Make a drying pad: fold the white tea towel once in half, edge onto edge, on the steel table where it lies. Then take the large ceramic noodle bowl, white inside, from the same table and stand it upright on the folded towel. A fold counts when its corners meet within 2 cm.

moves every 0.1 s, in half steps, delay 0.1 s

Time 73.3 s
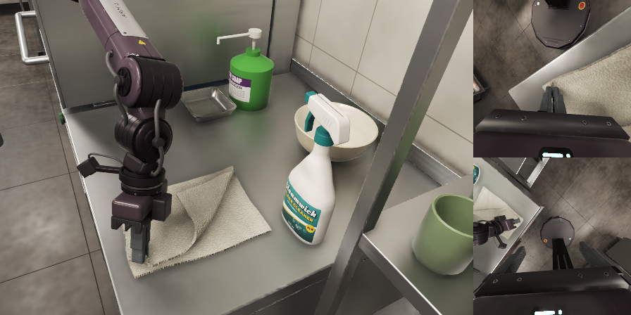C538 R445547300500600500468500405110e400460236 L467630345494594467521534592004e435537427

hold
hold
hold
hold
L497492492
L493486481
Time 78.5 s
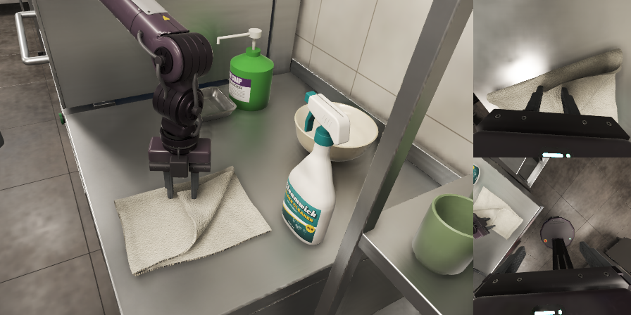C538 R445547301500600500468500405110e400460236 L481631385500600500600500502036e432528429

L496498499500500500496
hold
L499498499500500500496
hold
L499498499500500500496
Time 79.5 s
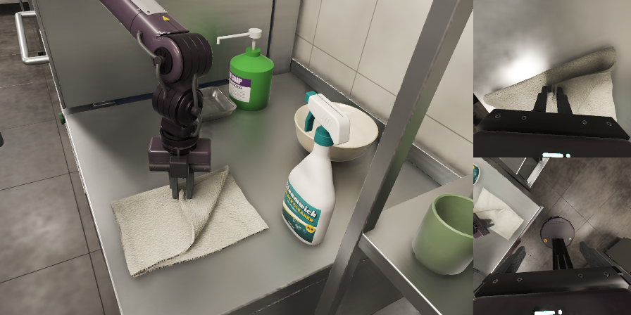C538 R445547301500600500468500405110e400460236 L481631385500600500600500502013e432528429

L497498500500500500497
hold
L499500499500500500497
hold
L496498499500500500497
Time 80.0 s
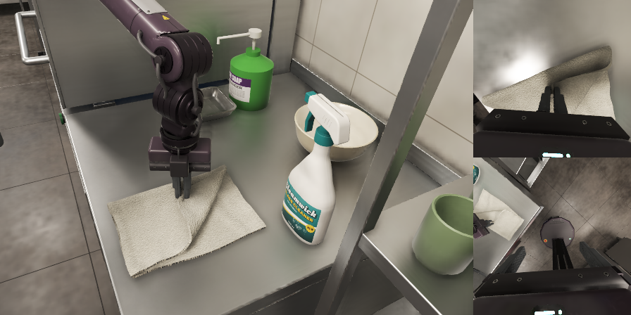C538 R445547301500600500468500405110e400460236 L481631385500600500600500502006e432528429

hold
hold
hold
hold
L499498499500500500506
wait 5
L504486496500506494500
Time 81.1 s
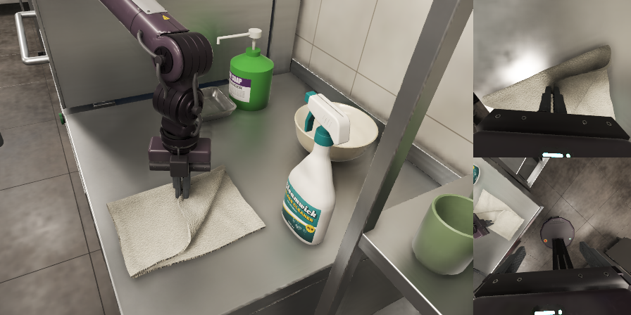C538 R445547301500600500468500405110e400460236 L481631385500600500600500502004e432528429

L511470494501514490500
L521456492502522486500
L529448489503526484500
L536448484503528484500
L543454482503528484500
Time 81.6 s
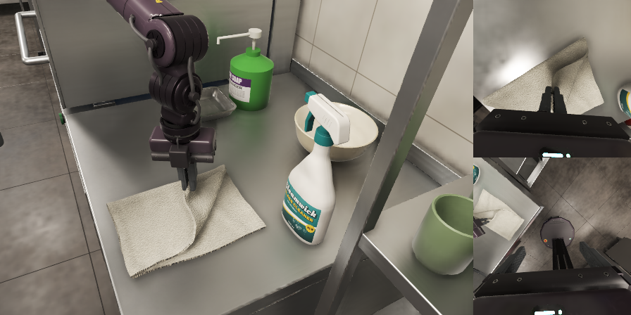C538 R445547301500600500468500405110e400460236 L486623383509600500599491487004e430524429

L550464480505528483500
L554472479506528481500
L557486476506528481500
L557500476508528483500
L554516479508528483500
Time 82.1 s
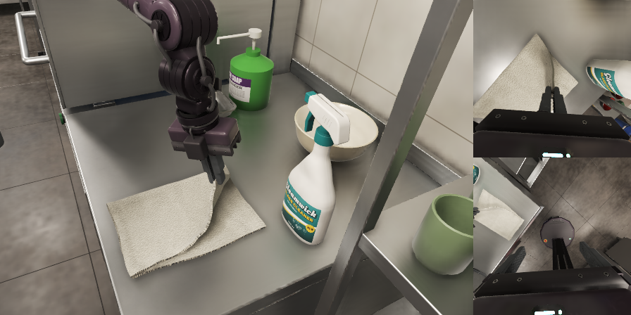C538 R445547301500600500468500405110e400460236 L500614378525597500589477461004e433528428

L550528480509528481500
L543538482510526482500
L536544484510526482500
L528540487509522484500
L517532491508516488500
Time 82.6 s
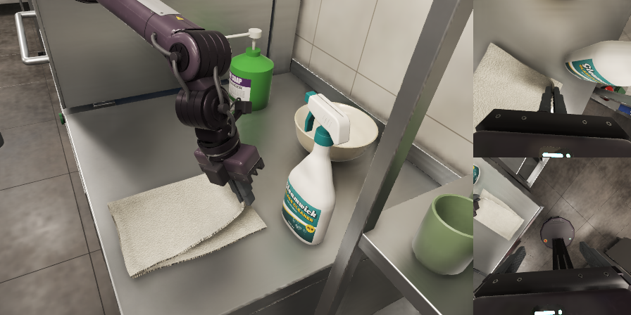C538 R445547301500600500468500405110e400460236 L514623372540592500572469437004e437537425

L508524494507512490500
L506518497504510493529
hold
L499500499
L497498497501500499500
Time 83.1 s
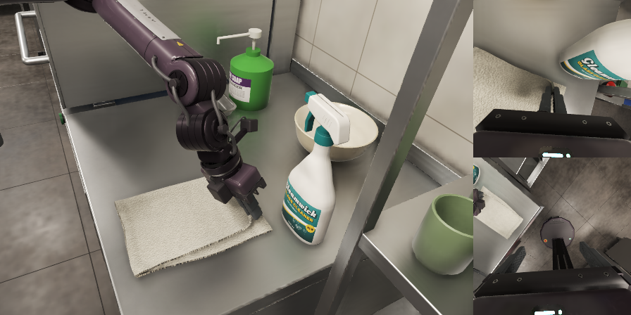C538 R445547301500600500468500405110e400460236 L517629371546589500562467429004e437540425

hold
hold
hold
hold
L499496499
L504492493
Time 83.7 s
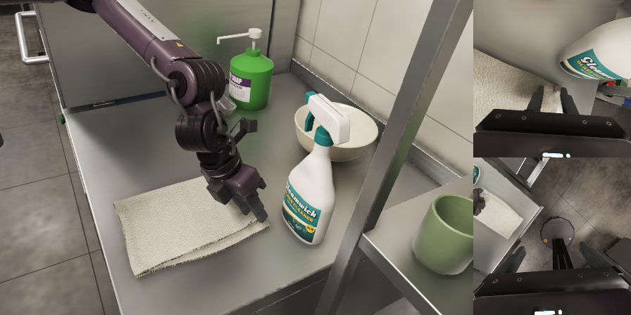C538 R445547301500600500468500405110e400460236 L517629371547588500562467428033e437540425

L511488485
L520490478
L527494470
L527498470e527526476
L521500473
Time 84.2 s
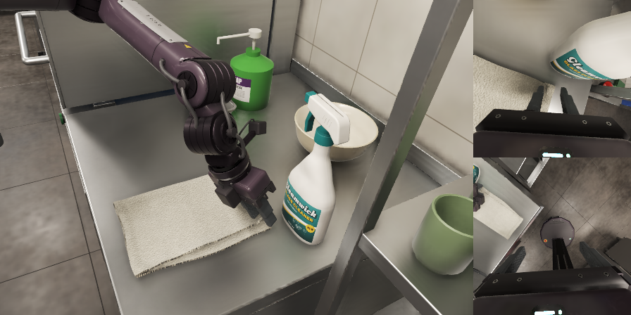C538 R445547301500600500468500405110e400460236 L522628367547588500562467429033e441545422

L511502485
L500506494
hold
hold
hold
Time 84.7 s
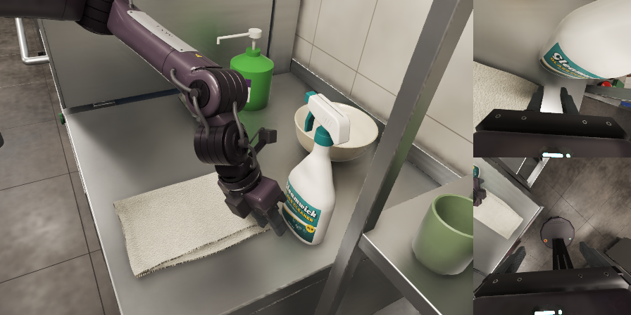C538 R445547301500600500468500405110e400460236 L525629363547588500562468428033e444547419

L499498499
L497494500500500500517
L490478508
L483458519
L471444538
L462438557499498501500
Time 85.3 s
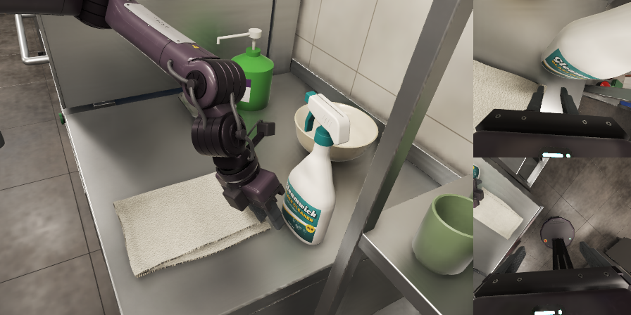C538 R445547300500600500468500405110e400460236 L523623366547588500562467428045e440541423

L457444572494490503500
L456454579490482505500
L459460581488476505500
L463462585486472506500
L476464589486472506500
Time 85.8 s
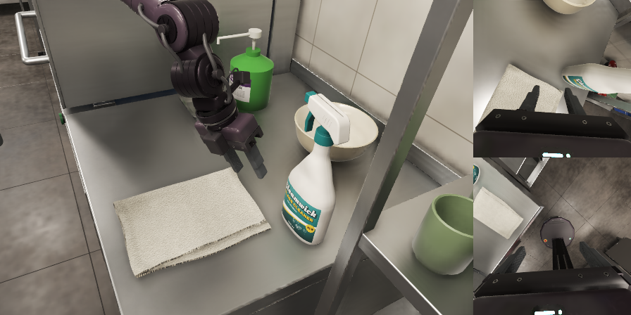C538 R445547301500600500468500405110e400460236 L513611385544590500571465439050e428521430

L490470591488472508500
L514474588488472508500
L537480585488472508500
L556488578489472506500
L567494569489472506500
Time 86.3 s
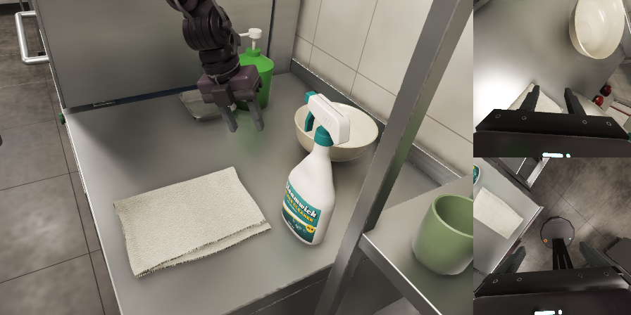C538 R445547301500600500468500405110e400460236 L516603412538593500588464468050e424513431

L571496564489472506500
L570496560490472505500
L558496549493476505500
L543498539496480504500
L531496528497486503500
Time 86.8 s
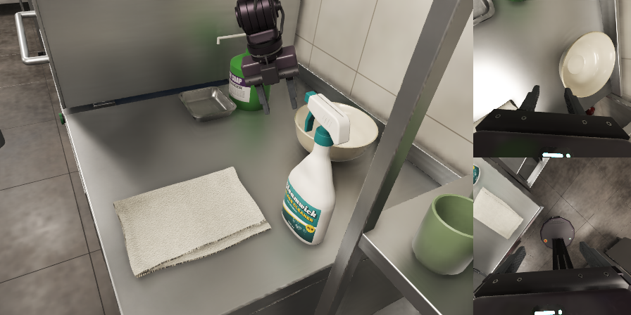C538 R445547301500600500468500405110e400460236 L534603427533594499594467492050e437532426

L522496517499490501500
L509496508
hold
hold
L496498499500500500500
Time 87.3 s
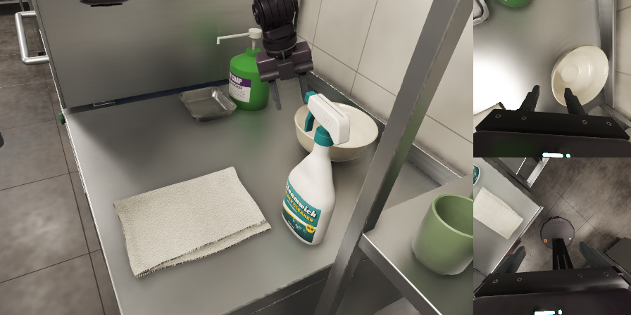C538 R445547300500600500468500405110e400460236 L539603431531595500595469500050e445537421

hold
L501506499
L507520501
L513536504
L517552505
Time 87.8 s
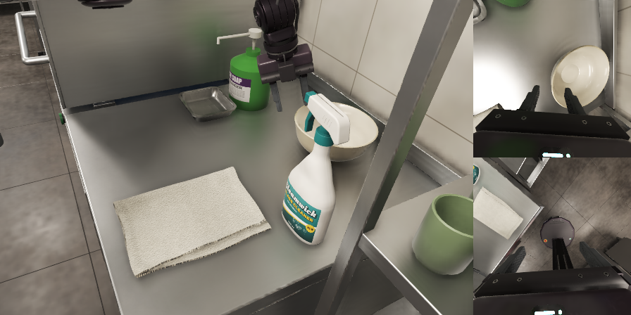C538 R445547300500600500468500405110e400460236 L541606432531595499595469500050e448539418

L519554503
L516546501
L510532498
L503524497
L500512497
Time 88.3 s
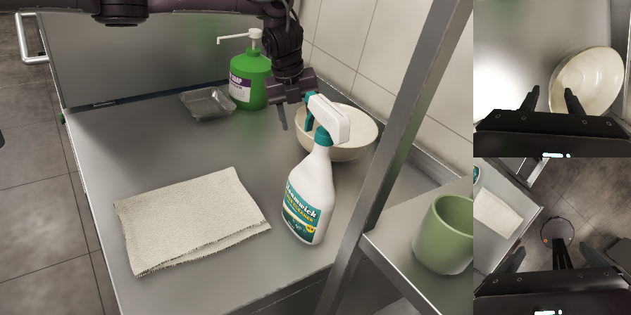C538 R445547301500600500468500405110e400460236 L546618433530595499595470500050e453543413

L497502497
L496498499
L496498499500500500460
L497496497500500500460
L496496496501500499460
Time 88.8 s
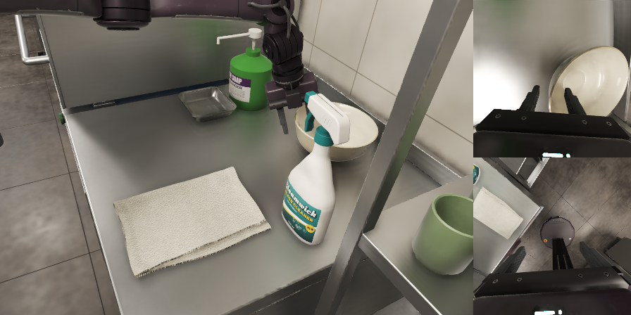C538 R445547301500600500468500405110e400460236 L546621433531595500595469500050e455544411

hold
L494498497500500500461
hold
hold
hold
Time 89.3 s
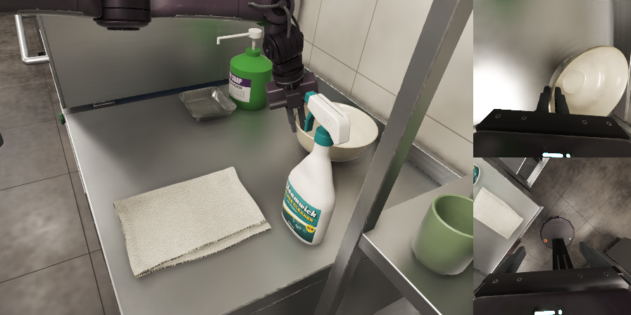C538 R445547301500600500468500405110e400460236 L546621433531595500595469500010e454544411

hold
hold
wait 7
L494494497
L491494498
hold
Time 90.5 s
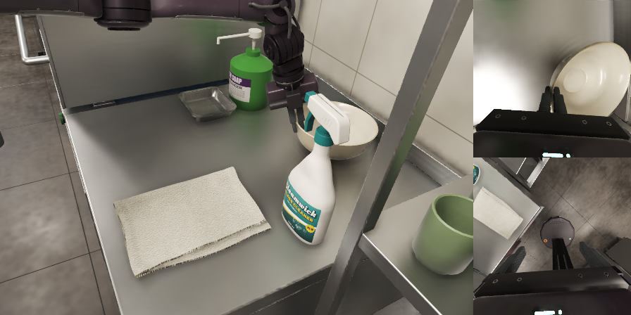C538 R445547301500600500468500405110e400460236 L546621433530595500595470500005e455544411

hold
L494494497
hold
L494490497
L487472496
L477450495498502496500
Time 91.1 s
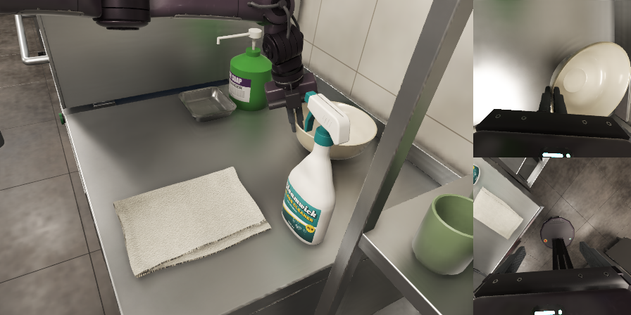C538 R445547301500600500468500405110e400460236 L545620433529596500596471500005e453543413

L452444500500516494500
L421450504500530494500
L405464506500536494500
L404476502500536497500
L408484498500536500500e438390527
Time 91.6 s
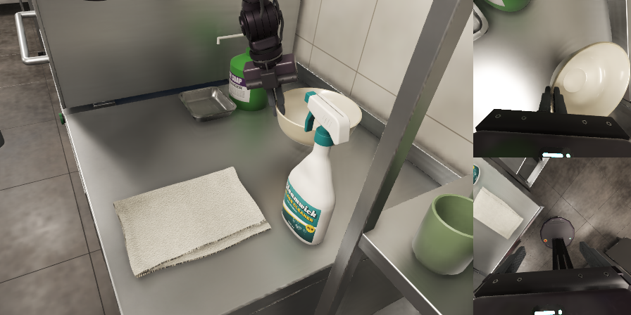C538 R445547301500600500468500405110e400460236 L528610434530595493593469479005e432527429

L411488495499536499500e445402513
L413490492500536497500e451418504
L414492487500536497500
L420492479499536499500
L428492470497534497500
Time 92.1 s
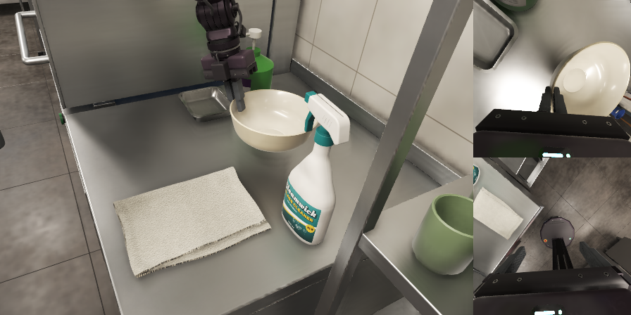C538 R445547300500600500468500405110e400460236 L507608432526595484581470450005e421507430

L437492459498534496500
L446494449500536497500
L456494439499536499500
L463496434497536497500
L468496428497536497500
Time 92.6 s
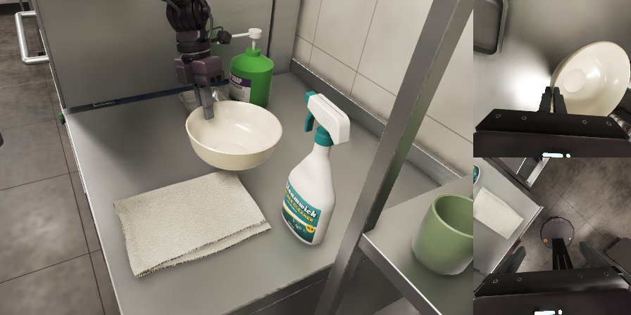C538 R445547301500600500468500405110e400460236 L490608419518595476557470424005e414496428

L472498426497534497500
L474504425496534499500
L474510425496534499500
L477518436494526497500
L480524450494514497500
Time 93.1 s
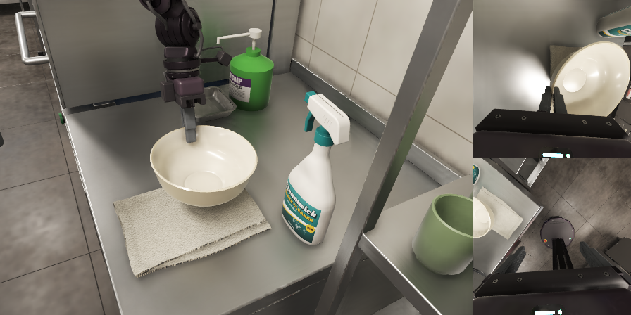C538 R445547301500600500468500405110e400460236 L483610401510595472531470410005e416496427

L486524468496506499500
L491522483
L494516492
L497510497
L497502497
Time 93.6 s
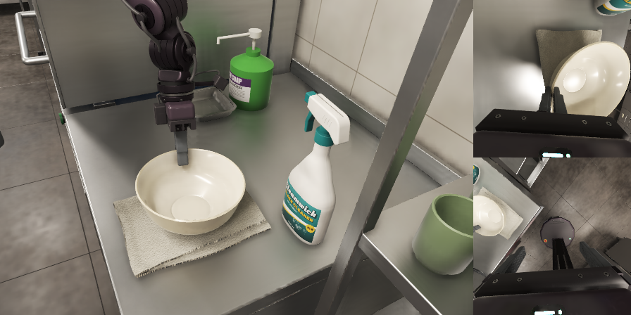C538 R445547301500600500468500405110e400460236 L480617394508595470525469408005e419500428

hold
hold
L497498497499500499535
hold
hold
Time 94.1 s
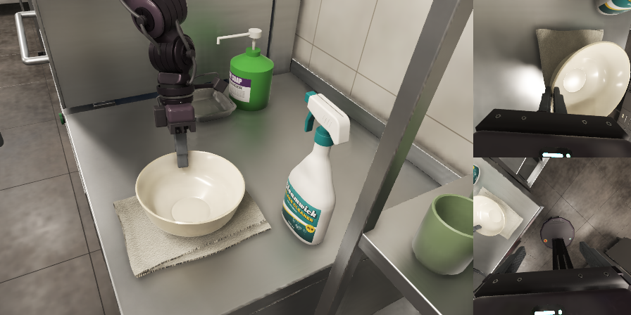C538 R445547301500600500468500405110e400460236 L480618393508595470525469408005e419501429

hold
hold
hold
hold
hold
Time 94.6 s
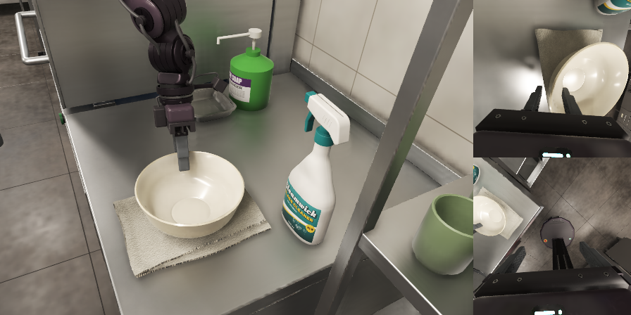C538 R445547300500600500468500405110e400460236 L480618393508595469525468409040e419501428

L497486503
L495464509
L494440513
L491420513
L492418512
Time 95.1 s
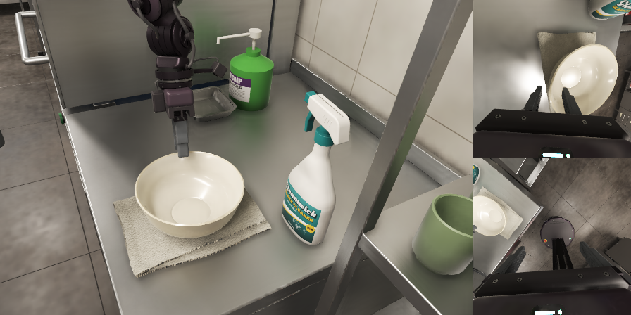C538 R445547301500600500468500405110e400460236 L480609396508595469525468409040e416496427

L495430509
L497454506
L497480503
hold
hold
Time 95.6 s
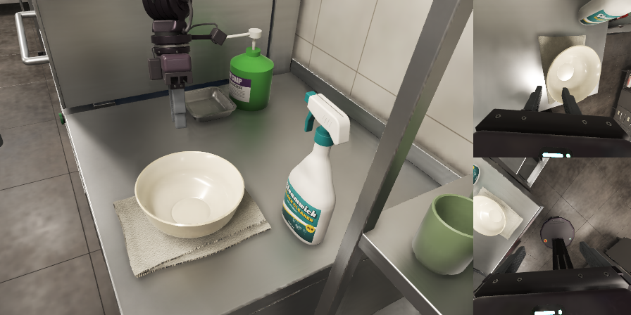C538 R445547300500600500468500405110e400460236 L479596398508595469525468409040e408487424

hold
L496498496
L496502496
L498518496
L500538494
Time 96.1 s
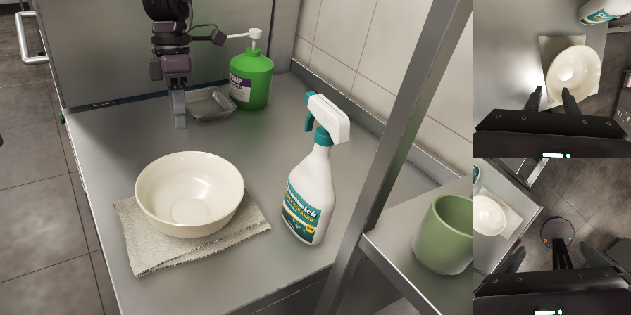C538 R445547300500600500468500405110e400460236 L479598397508595469525468409040e409488424

L501560490501500501500
L502574489
L502568486
L499552486501500499500
L498536487
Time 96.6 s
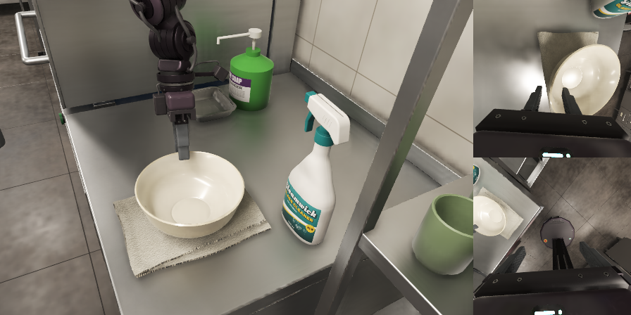C538 R445547301500600500468500405110e400460236 L480614395507595470525469408040e417497427

L498524490
L498510496
hold
hold
L499498499500500500460
hold
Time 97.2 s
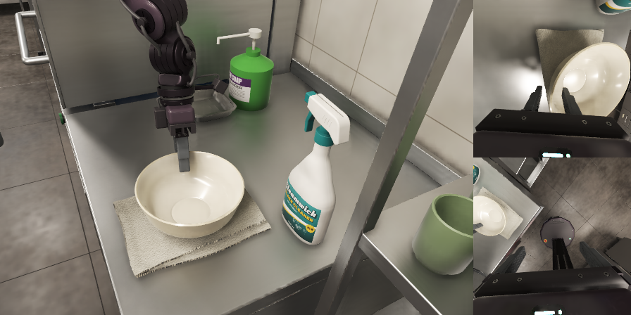C538 R445547301500600500468500405110e400460236 L481619393508595470525469408040e420501428

hold
hold
hold
hold
hold
hold
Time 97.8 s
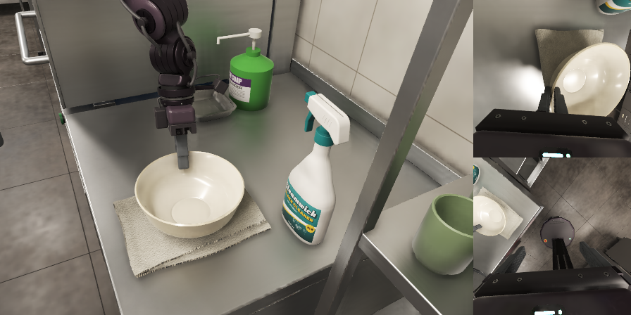C538 R445547301500600500468500405110e400460236 L481619393508595470525469408005e420501428

hold
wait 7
L500498497
hold
hold
L501496496
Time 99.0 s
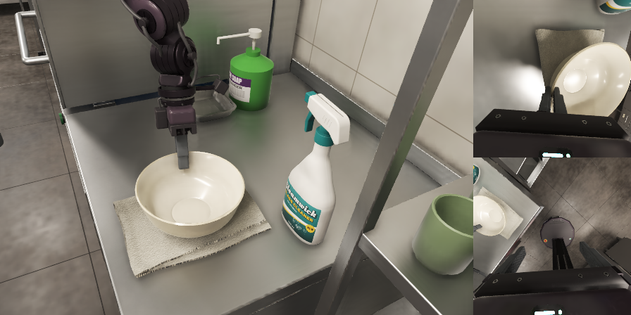C538 R445547301500600500468500405110e400460236 L481619393507595470525469408005e420501428

L503496494
L504498490
L502498491
L501496493
L500496494
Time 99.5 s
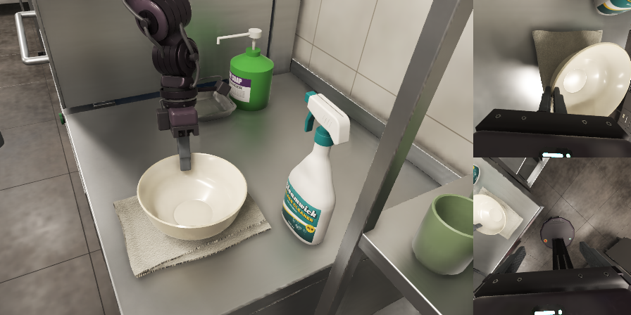C538 R445547301500600500468500405110e400460236 L482619392507595470525470408005e421503429

L500498494
hold
hold
hold
L491486498
L484476497
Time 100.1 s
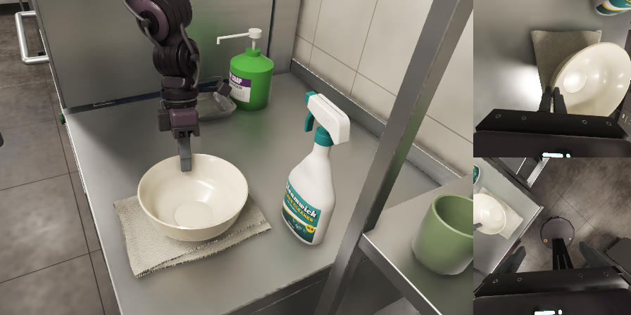C538 R445547301500600500468500405110e400460236 L482619391508595470525470408005e421502429

L474478496499502499500
L467484495
L463492496
L466502496
L476508497496500499500
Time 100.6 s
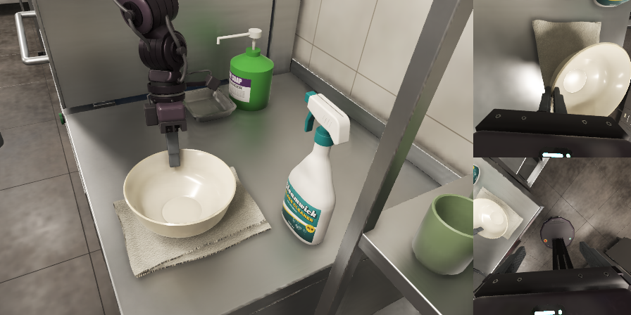C538 R445547300500600500468500405110e400460236 L475616391508596471524470408005e417496427

L487508496
L496504499496500499500
hold
L497496497
hold
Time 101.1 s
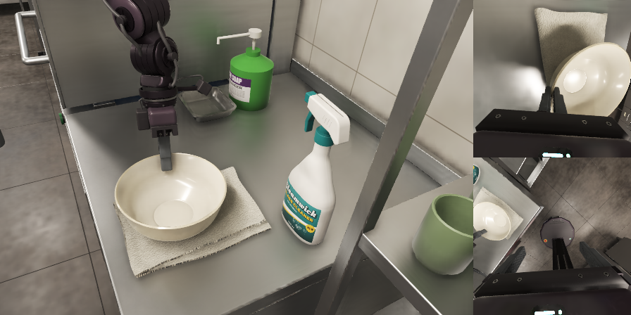C538 R445547301500600500468500405110e400460236 L473619391508595470524469408005e417497427

hold
hold
L499498499499500499533
hold
L497498497
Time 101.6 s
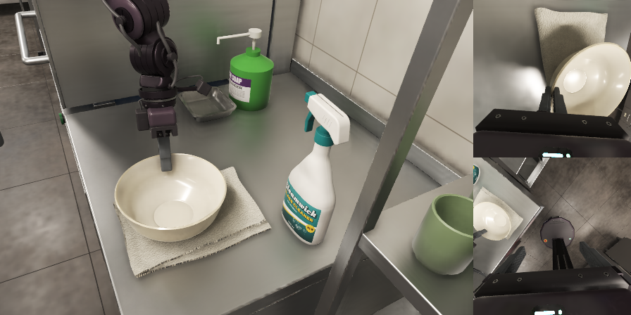C538 R445547301500600500468500405110e400460236 L473619391508595471524470408005e417497427

hold
hold
hold
L497496500
L496480504
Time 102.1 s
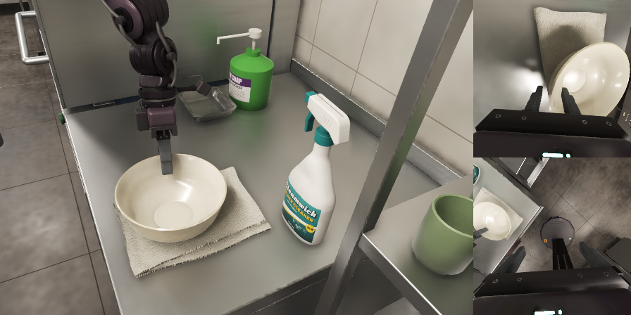C538 R445547301500600500468500405110e400460236 L473619391508595470524469408038e417496427

L493460510
L496440513
L508430512e466468490
L538438505497500497500
L572454492494500495462
